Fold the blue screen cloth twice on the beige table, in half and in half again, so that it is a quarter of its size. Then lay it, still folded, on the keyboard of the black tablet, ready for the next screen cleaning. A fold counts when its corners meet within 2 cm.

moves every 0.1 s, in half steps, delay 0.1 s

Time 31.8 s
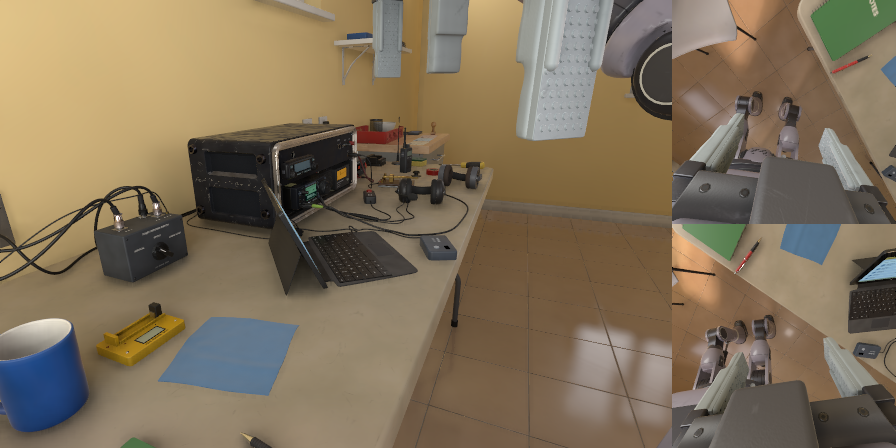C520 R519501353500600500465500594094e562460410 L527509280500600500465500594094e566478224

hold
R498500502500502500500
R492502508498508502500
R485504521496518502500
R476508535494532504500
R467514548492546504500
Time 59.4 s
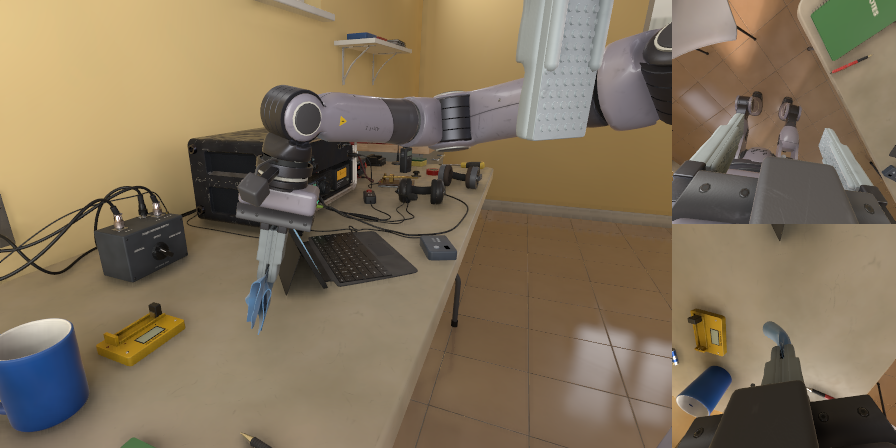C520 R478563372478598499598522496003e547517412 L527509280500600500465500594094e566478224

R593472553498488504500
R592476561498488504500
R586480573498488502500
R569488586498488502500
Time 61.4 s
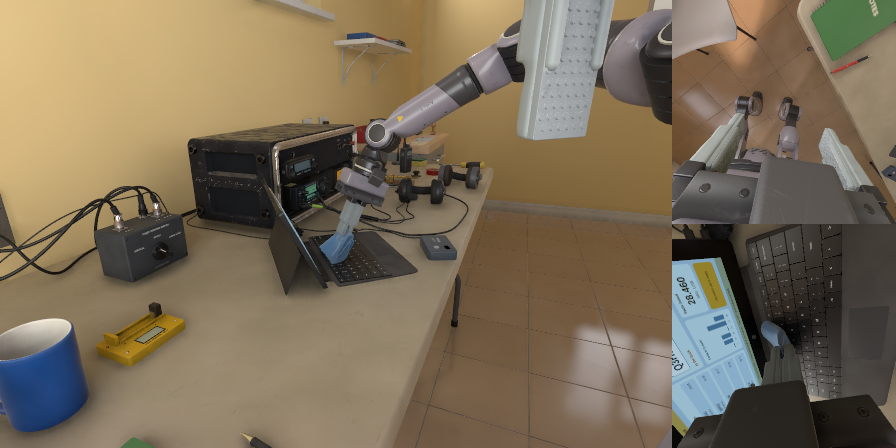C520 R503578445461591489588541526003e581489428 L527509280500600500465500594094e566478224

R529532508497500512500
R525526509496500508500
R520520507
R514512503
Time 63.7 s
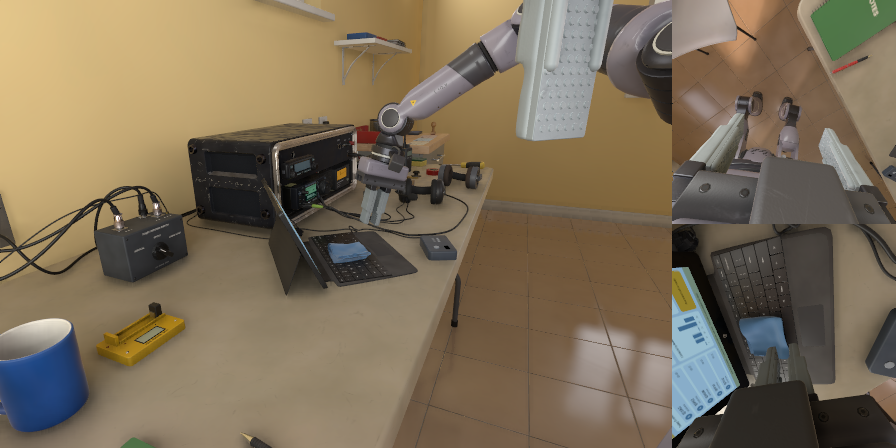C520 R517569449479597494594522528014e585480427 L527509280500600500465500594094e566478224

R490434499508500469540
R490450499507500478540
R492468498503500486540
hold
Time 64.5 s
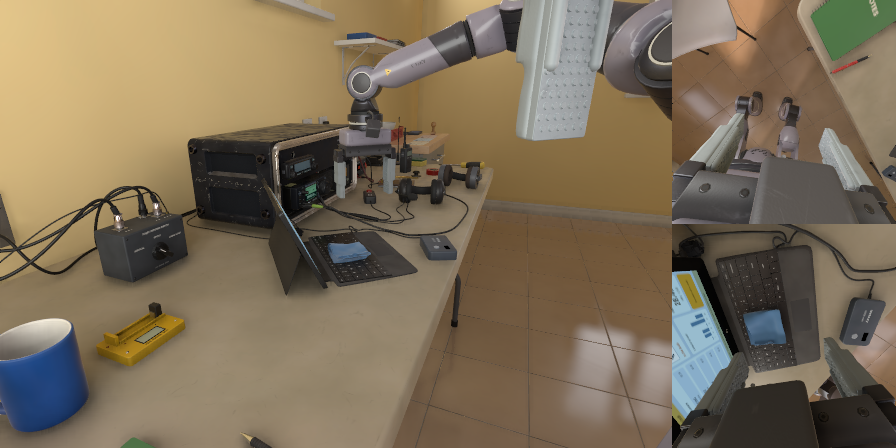C520 R514556448500600500596500528094e579478425 L527509280500600500465500594094e566478224

hold
hold
hold
hold
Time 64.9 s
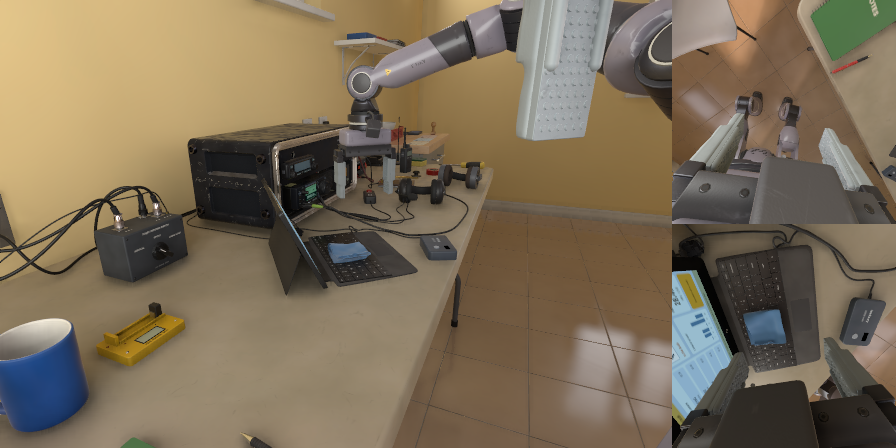C520 R514556448500600500596500528094e579478425 L527509280500600500465500594094e566478224

hold
hold
hold
hold
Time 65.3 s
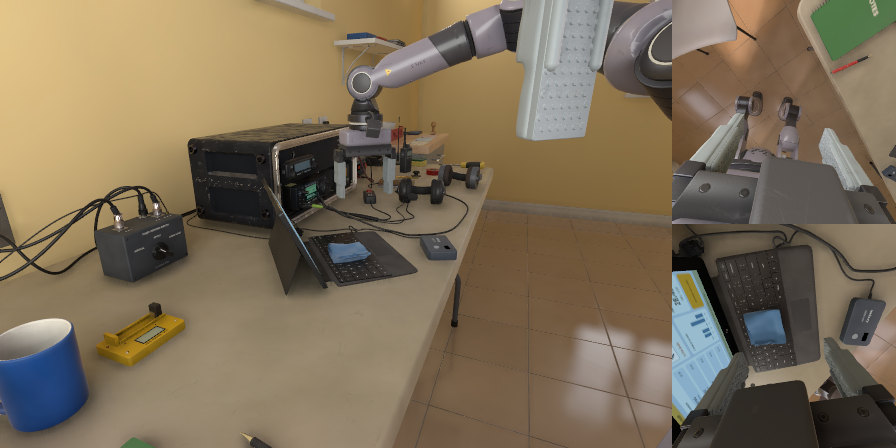C520 R514556448500600500596500528094e579478425 L527509280500600500465500594094e566478224

done
